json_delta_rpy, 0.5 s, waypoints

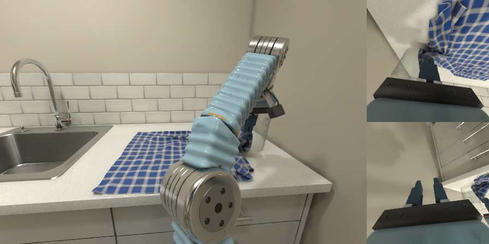R 306 139 990, 37 53 -76, -82 58 0, 30. L 222 542 1045, 14 42 -90, -98 17 -7, 2. Camera -21 94 1204, 9 95 -29, 100 -9 0

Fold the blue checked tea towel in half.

{"right": {"position": {"x": 0.2, "y": 0.2, "z": -0.1}, "rotation": {"roll": -0.1, "pitch": 0.0, "yaw": 0.0}}, "left": {"position": {"x": -9.4, "y": 58.0, "z": 43.9}, "rotation": {"roll": 13.5, "pitch": 5.5, "yaw": -14.6}, "grip": 0.00}}
